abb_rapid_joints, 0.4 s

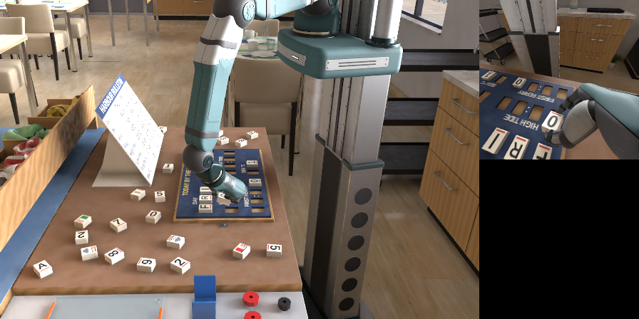R joints -32 85 81 51 -114, 357 144 869, 6 -61 -79, -91 29 -30, 21, tips 15 20 124, 15 70 125, 7 44 68. Torso joints 916. Base. Camera 635 1239 1540, -25 -86 -44, -96 27 2
MoveAbsJ [-32.3,84.9,80.7,50.6,-113.7], vmax, fine, tool0;
g_MoveTo 21.4;
Set_thumb [15.2,20.2,123.9];
Set_index [15.0,69.6,125.1];
Set_middle [6.7,43.6,67.7];
Set_torso [916.0];
Set_base [0.0,0.0,0.0];

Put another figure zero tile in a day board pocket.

MoveAbsJ [-33.5,90.0,75.9,56.3,-124.9], vmax, fine, tool0;
g_MoveTo 6.4;
Set_thumb [16.0,24.4,123.6];
Set_index [16.1,64.5,124.4];
Set_middle [6.7,43.6,68.0];
Set_base [-0.1,0.0,0.0];
